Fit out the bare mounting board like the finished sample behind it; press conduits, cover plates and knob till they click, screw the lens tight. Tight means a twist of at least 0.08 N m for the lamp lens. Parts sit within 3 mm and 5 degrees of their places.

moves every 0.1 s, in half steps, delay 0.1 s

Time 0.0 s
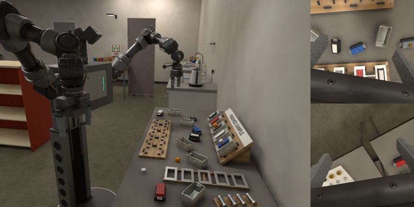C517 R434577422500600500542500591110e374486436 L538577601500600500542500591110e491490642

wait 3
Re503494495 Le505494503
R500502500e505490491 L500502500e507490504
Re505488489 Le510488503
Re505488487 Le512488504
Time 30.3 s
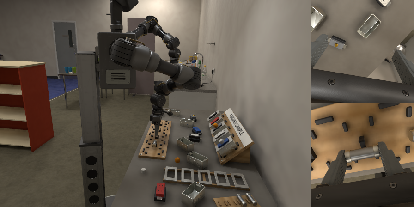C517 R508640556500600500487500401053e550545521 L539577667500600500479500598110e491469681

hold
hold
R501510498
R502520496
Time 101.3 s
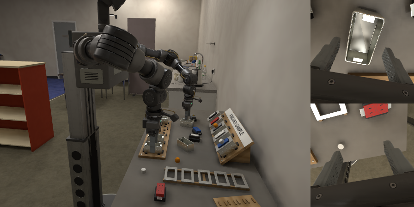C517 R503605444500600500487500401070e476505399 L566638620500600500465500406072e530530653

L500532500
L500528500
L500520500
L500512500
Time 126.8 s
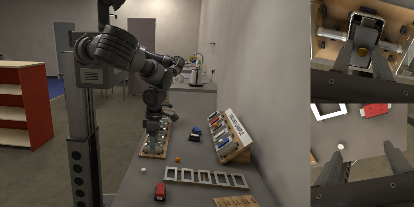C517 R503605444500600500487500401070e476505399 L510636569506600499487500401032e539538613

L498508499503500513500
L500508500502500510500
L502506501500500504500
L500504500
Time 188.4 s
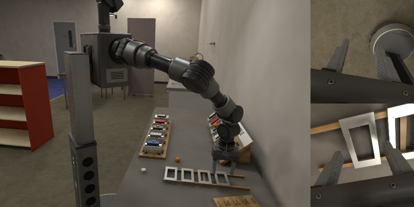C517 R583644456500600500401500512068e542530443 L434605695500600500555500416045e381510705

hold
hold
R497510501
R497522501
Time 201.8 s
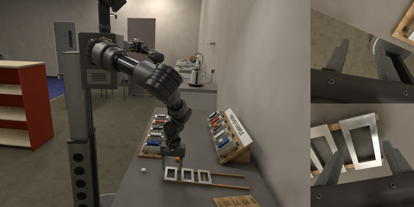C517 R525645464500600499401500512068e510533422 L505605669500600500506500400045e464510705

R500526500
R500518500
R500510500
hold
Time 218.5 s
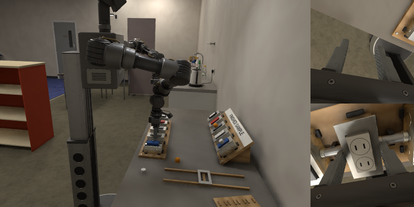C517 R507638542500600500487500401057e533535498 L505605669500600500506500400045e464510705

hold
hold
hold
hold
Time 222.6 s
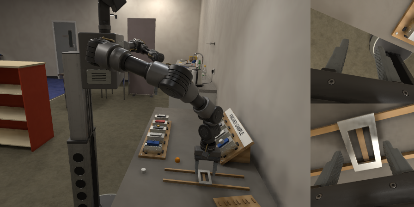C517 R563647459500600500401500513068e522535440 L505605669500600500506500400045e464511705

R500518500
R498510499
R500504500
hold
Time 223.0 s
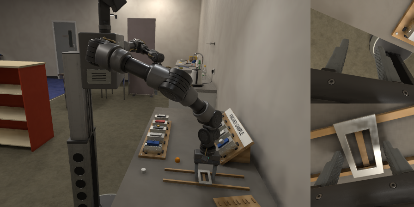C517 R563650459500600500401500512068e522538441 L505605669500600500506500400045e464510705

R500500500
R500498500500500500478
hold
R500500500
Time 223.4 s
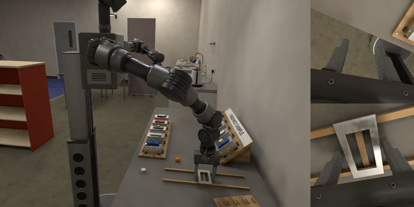C517 R564651459500600500401500512064e522538442 L505605669500600500506500400045e464510705

hold
hold
hold
R497480501500496500500
R490460506500490500500
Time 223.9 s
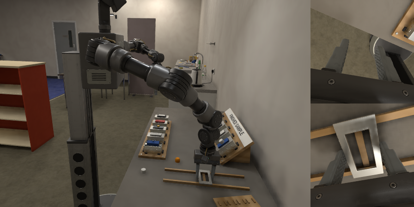C517 R563650459500600500401500512057e522538442 L505605669500600500506500400045e464510705

R476450521498478499500
R456456538496466498500
R444464548496460498500
R441470553496458500500e497486489
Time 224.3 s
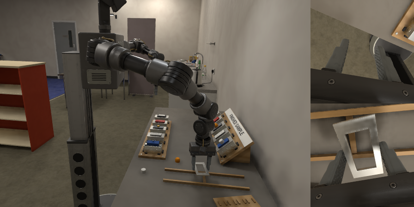C517 R557641464502600498400502494057e522531437 L505605669500600500506500400045e464511705

R442476551496460500500e501490498
R440478550496460500500
R440478550495460502500
R441478553495460502500
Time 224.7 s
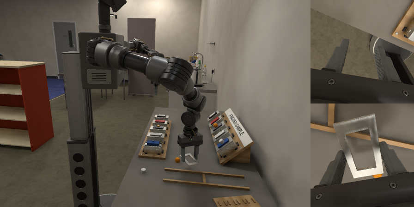C517 R546636475503600495406502466057e522528436 L505605669500600500506500400045e464510705

R440480555495458502500
R439480554493458501500
R440480555493460501500
R441480553495460502500
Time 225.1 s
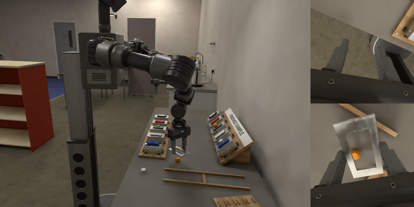C517 R534632486505600492420499441057e525526442 L505605669500600500506500400045e464510705

R439480552495460502500
R439480552494460504500e526492572
R439480552492460503500
R441480553492460503500
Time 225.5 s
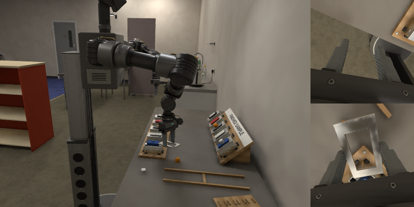C517 R522628497506599489440495420057e530525454 L505605669500600500506500400045e464510705

R439482552494460504500e518494600
R440484555494460504500e518488608
R442492551494460504500
R444502548492462503500
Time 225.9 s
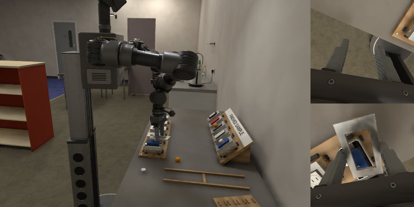C517 R510625508508599487464490407057e535523474 L505605669500600500506500400045e464510705

R456518538494468504500
R471528526494476504500
R486532511496484503500
R496526503
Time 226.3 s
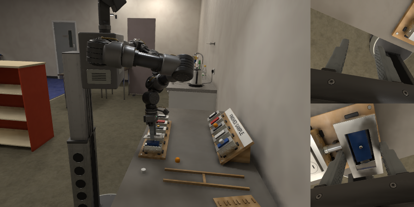C517 R502628515509598484485485402057e535528491 L505605669500600500506500400045e464510705

R501516498
hold
hold
hold
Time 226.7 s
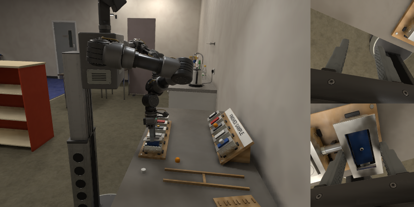C517 R502631515509598484487485402057e534532491 L505605669500600500506500400045e464510705

R496510503
R495518504501500498500
R498518504
R503510499
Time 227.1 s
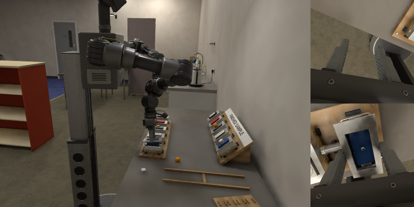C517 R501634516509598484486485402057e534534492 L505605669500600500506500400045e464510705

R505504494
R507502490502500501500
R505504494509500505500
R502508496517500511500
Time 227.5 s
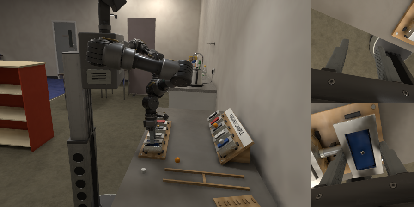C517 R503635515509598485487486402057e534535490 L505605669500600500506500400045e464510705

R498514499522500514500
R498516499523500512500
R499516502
R499514502
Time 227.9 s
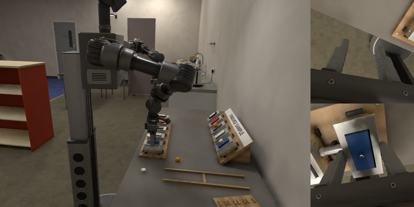C517 R503638514501600499487499401057e533537474 L505605669500600500506500400045e464511705

R498510504
hold
hold
hold
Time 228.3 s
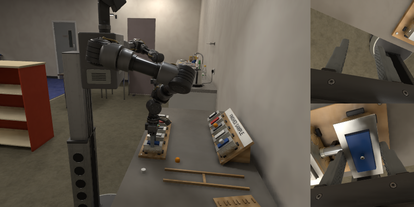C517 R503638515501600500487500401057e532538471 L505605669500600500506500400045e464510705

R498506499500500500514
R498504499500500500513
hold
hold
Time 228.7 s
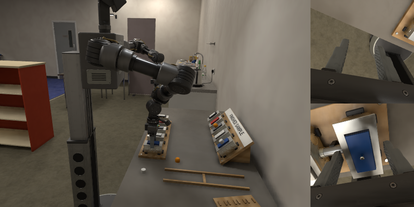C517 R502639515501600500487500401071e532538470 L505605669500600500506500400045e464511705

hold
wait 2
R500472500e507474508
R499446497500500500472e513450509
R494428477
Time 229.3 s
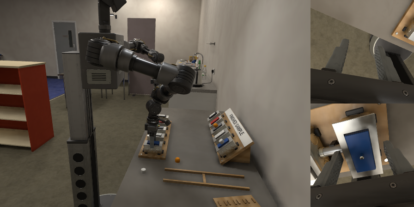C517 R502637515501600500487500401070e532537471 L505605669500600500506500400045e464511705

R487432451
R480466417
R475508395e462528373
R475538386e439554347
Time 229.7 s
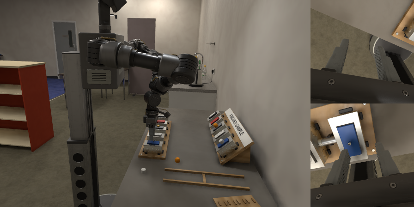C517 R500625506501600500487500401042e533527463 L505605669500600500506500400045e464511705

R477548387e417560338
R476552393e403552349
R475550404
R479548422500500500500
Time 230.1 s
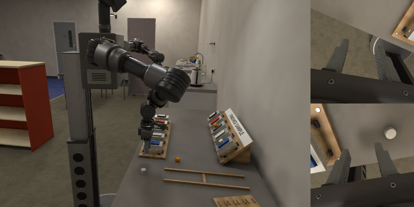C517 R495634484501600500487500401042e517538432 L505605669500600500506500400045e464511705

R486544441
R493536465
R499528484
R500516496
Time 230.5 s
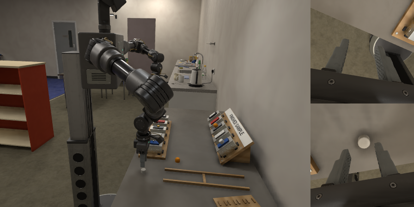C517 R491643471500600500487500401042e502542417 L505605669500600500506500400045e464510705

hold
hold
hold
R500500500
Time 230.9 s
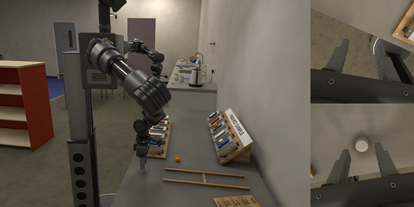C517 R491645470500600500487500401042e501543416 L505605669500600500506500400045e464510705

R502508501
R504522502
R502532501
R499534502
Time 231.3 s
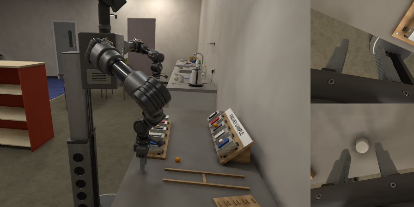C517 R492647471501600500487500401042e501544417 L505605669500600500506500400045e464510705

R500526500
R500516500
R500508500500500500500
hold
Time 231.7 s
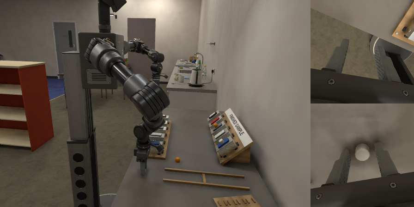C517 R492652471500600500487500401042e500547418 L505605669500600500506500400045e464510705

hold
R500498500500500500470
hold
hold
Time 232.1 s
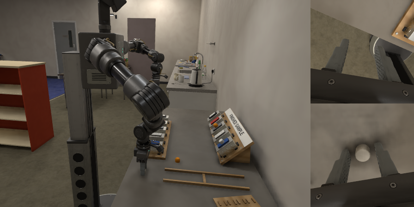C517 R492653471500600500487500401040e500548418 L505605669500600500506500400045e464510705

hold
hold
hold
R500478504
R501456512
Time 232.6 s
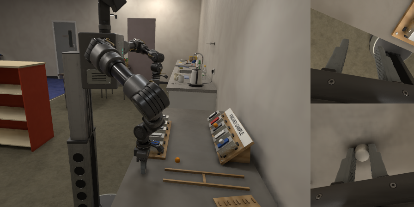C517 R492653471500600500487500401023e500548418 L505605669500600500506500400045e464510705

R508440540e551474537
R514440568e579478574
R521442590
R523446595
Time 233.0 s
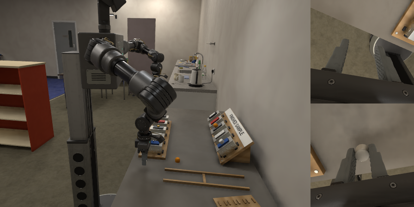C517 R493642478501600501487501401023e508543424 L505605668500600500506500400045e464510705

R523450600
R520452596
R519458593
R519464591e546468611
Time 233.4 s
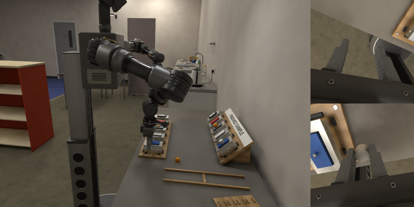C517 R498632497500600500487500401023e525539447 L505605669500600500506500400045e464510705

R518480579
R515496562
R509510534
R503516513
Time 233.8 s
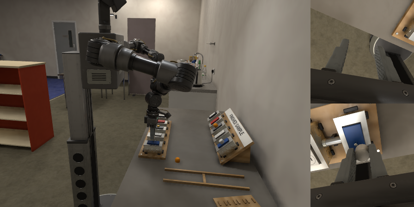C517 R502627513500600500487500401023e532535466 L505605669500600500506500400045e464511705

R499514497
hold
hold
hold
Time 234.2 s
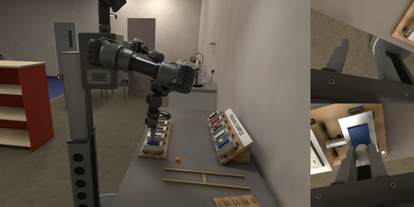C517 R502630514500600500487500401023e532537467 L505605669500600500506500400045e464511705

hold
hold
R501504498
R503508499
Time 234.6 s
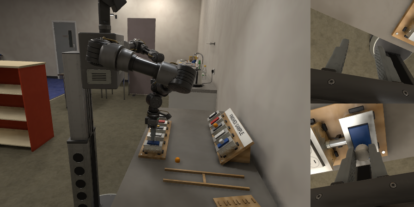C517 R502630515500600500487500401023e532537467 L505605669500600500506500400045e464511705

R503512499
R502512501
R500508500
hold
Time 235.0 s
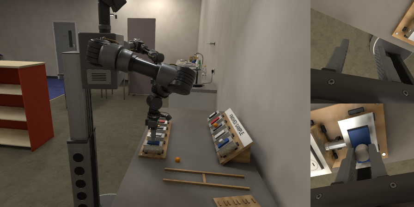C517 R503632515500600500487500401023e531539467 L505605669500600500506500400045e464511705

hold
hold
R500504500
R500510500
R500510500
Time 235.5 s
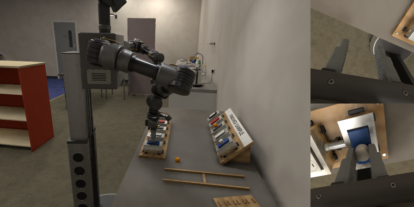C517 R503632515500600500487500401023e531539466 L505605669500600500506500400045e464511705

R500508500
hold
R501504498
hold
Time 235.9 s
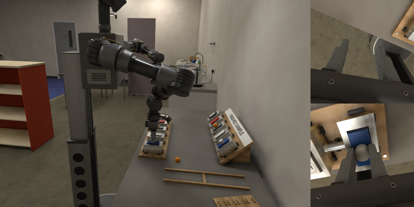C517 R503634515500600500487500401023e530540466 L505605669500600500506500400045e464511705

hold
R500500500
hold
hold
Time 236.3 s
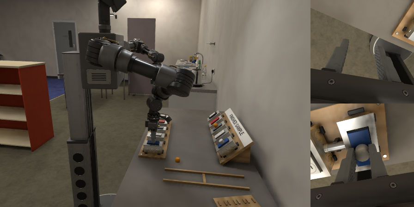C517 R503634515500600500487500401023e530540466 L505605669500600500506500400045e464511705

hold
R500500500500500500517
hold
hold
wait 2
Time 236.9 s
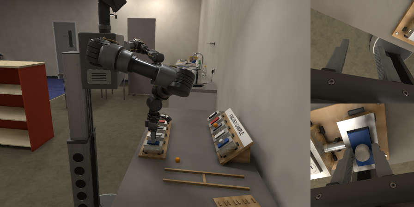C517 R503634515500600500487500401039e530540466 L505605669500600500506500400045e464511705

hold
R501480498500498500500
R502458496500494500504
R510448494500482500500
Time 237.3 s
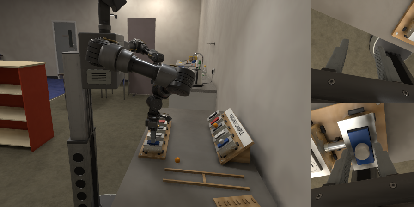C517 R503631515500600500488500401040e531539466 L505605669500600500506500400045e464511705

R522454489500470500500
R535472480500464500500
R545492474500462500500
R551510470500462500500
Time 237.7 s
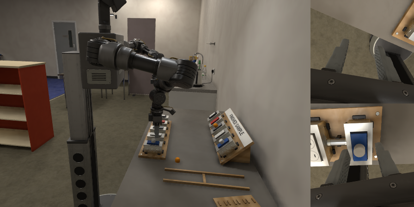C517 R508624512500600500509500400044e532531463 L505605669500600500506500400045e464511705

R551518470500460500500
R550524474500460500500
R547526475500460500500
R547528475500460500500
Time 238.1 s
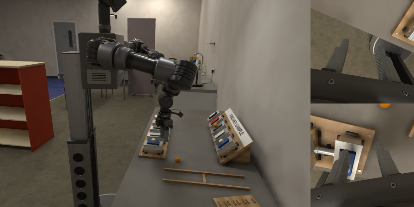C517 R518627506500600500536500407044e530530454 L505605669500600500506500400045e464511705

R547528475500462500500e492502480
R547530475500462500500e496498487
R546532476501462498500
R543534477501462498500
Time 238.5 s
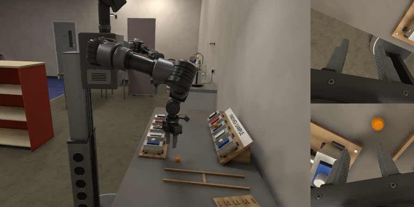C517 R528634501499600500560500420044e528531450 L505605669500600500506500400045e464511705

R539532477500464500500
R530530482500470500500
R522528489500476500500
R512524495501484498500
